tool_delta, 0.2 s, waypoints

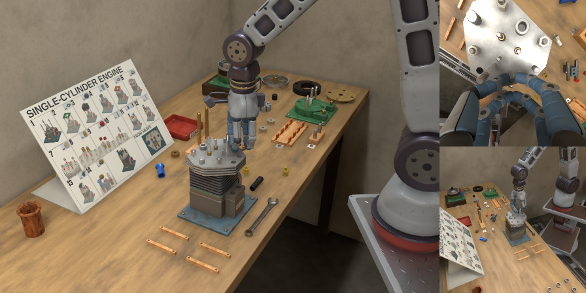R 53 577 963, -1 100 0, -17 0 99, 6, tips 17 -11 145, 18 10 145, -18 4 144, -18 -5 144. Base. Camera 761, 0 52 86, 100 0 0

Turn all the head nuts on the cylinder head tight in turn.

R500499500500500499494t500499500i500499500m500499500r500501500 B500500500
